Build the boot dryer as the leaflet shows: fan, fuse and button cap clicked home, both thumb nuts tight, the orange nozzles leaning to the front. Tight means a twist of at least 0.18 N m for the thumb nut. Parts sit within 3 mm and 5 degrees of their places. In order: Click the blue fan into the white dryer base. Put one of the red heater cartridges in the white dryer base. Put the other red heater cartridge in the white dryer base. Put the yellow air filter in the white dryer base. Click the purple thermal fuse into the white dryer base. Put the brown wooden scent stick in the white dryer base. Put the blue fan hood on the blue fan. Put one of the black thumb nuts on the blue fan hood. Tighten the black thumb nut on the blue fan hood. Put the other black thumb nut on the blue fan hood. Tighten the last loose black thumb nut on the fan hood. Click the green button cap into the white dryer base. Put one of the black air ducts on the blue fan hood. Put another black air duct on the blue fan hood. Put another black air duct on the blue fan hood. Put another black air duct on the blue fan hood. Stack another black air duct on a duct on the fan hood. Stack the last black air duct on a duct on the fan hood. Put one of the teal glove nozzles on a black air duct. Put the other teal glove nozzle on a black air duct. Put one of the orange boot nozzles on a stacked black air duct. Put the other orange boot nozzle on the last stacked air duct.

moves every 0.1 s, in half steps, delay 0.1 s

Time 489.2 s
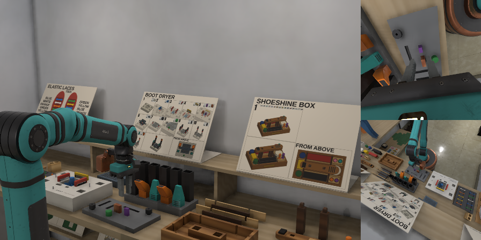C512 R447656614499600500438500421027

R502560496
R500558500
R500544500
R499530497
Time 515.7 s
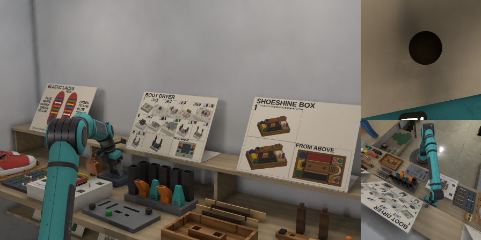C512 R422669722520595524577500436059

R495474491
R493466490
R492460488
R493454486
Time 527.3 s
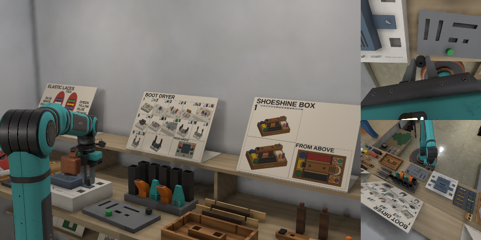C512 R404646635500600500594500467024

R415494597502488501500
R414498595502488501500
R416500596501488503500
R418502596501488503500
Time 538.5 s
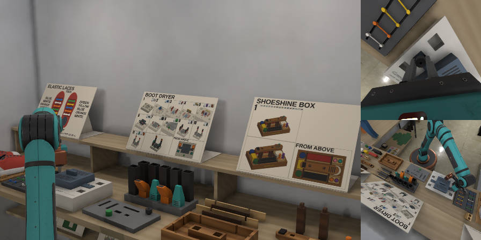C512 R356659693500600500590500544036

hold
hold
hold
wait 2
R501498498500478500500
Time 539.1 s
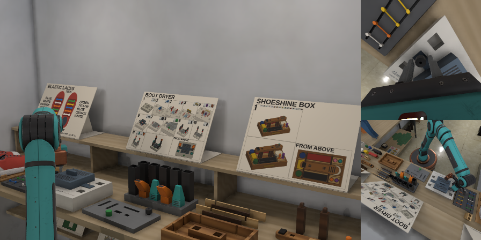C512 R356660693500600500590500544036

R501498498500452500500
R501496498500416500500
R501496498500390500500
R501496498500374500500
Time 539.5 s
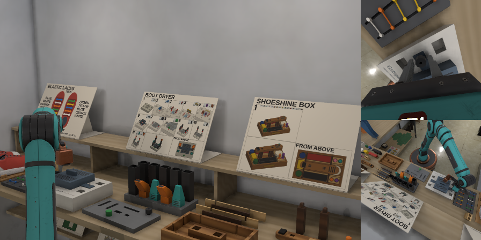C512 R356660694500600500563500577036

R501496498500370500500
R501496498500370500500
R502496496502370501500
R502498496502368501500
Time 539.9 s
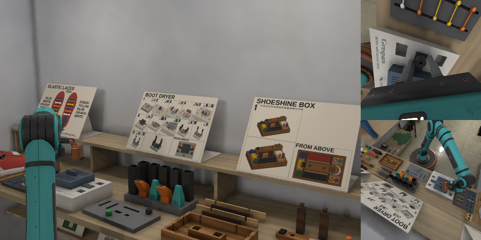C512 R356660694500600499488500599036

R502496496502368501500
R503496499500368500500
R501496498500370500500
R501498498502370501500
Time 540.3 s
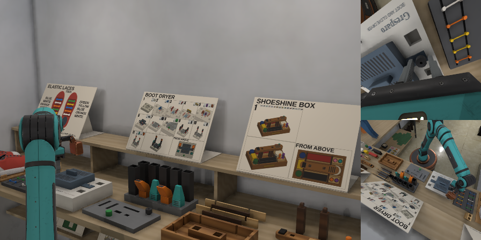C512 R356660694500600499420500560036

R502496496502370501500
R503496497502370501500
R503496499502370501500
R501498498500368500500
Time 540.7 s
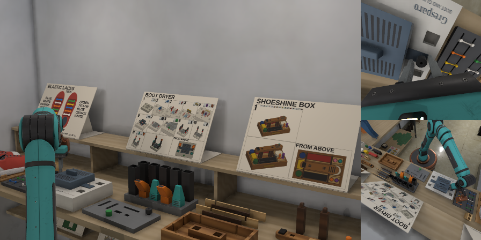C512 R356660694500600500401500484036

R501498498500368500500
R501496498500368500500
R501496498500370500500
R501496498500370500500
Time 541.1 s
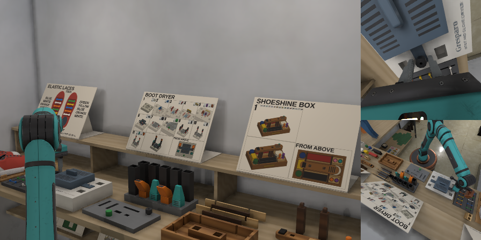C512 R356660694500600500444500417036

R501496498500370500500
R501496498499370502500
R501496498499368502500
R501498498500368500500
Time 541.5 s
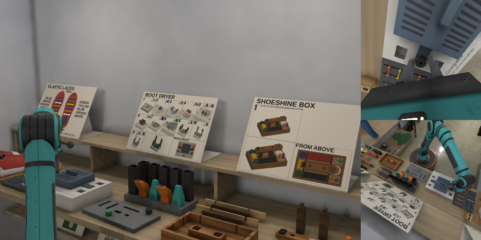C512 R356659694500600500521500402036

R501498498500368500500
R501496498500370500500
R501496498500374500500
R501496498500392500500
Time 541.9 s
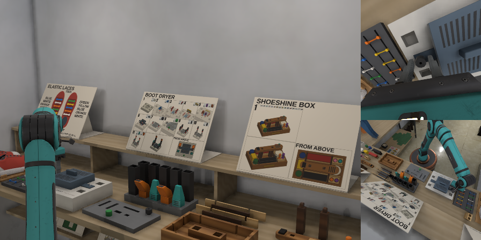C512 R356660694500600500585501447036

R501498498500416500500
R501496498500452500500
R501498498500478500500
R502496496
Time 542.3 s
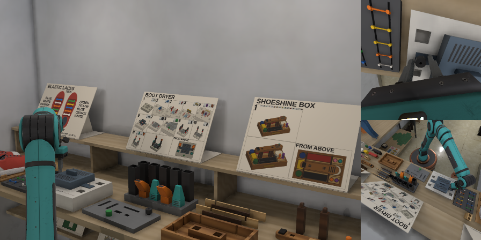C512 R356660694499600500599501483036

hold
hold
R501496498500502500497
hold
R501498498500500500497
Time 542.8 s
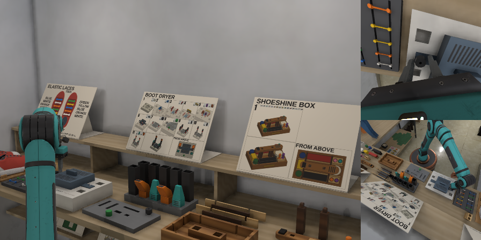C512 R356660694499600500599501483033

hold
R501496498500500500497
R501496498
R501496498500500500497
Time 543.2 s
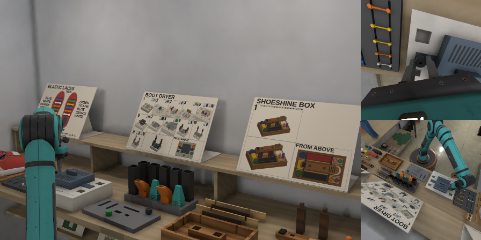C512 R356660694499600500599500483027

hold
R502498496500500500497
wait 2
R502498496500518500500
R502498496500538500500
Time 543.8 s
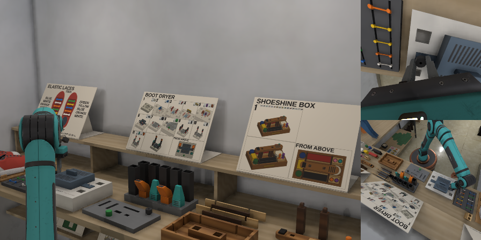C512 R356660694499600500598501483025

R502498496500566500500
R503498499500584500500
R503498499500596500500
R503498499500602500500
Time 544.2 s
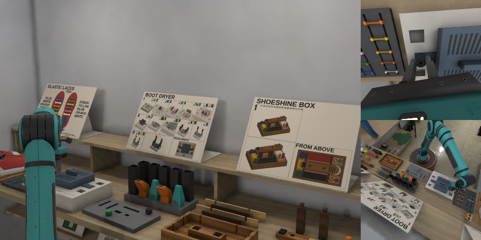C512 R355660693500600500584500445024

R503498499500602500500
R503498497500602500500
R503498497500602500500
R503498497500602500500
